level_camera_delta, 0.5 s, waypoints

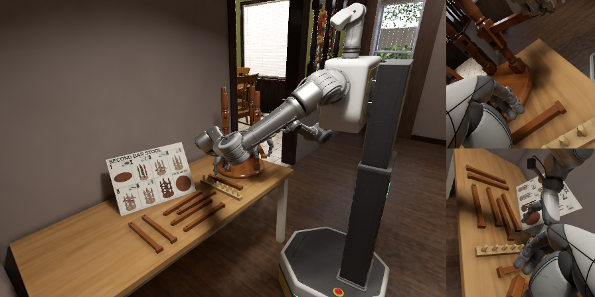R 192 586 1280, 1 100 4, -100 1 -5, 44, tips 14 21 134, 25 81 136, 6 81 135, -11 82 132. L -36 669 1280, 0 100 0, -65 0 -76, 70, tips 12 -8 134, 25 -94 135, 6 -94 135, -11 -94 131. Base. Camera 1411, -2 39 92, 100 4 0

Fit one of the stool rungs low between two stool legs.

R531504454502501501501t500500500i500500500m500500500r500500500 L500500500500500500501t499500500i500500500m500500500r500499500 B500500500
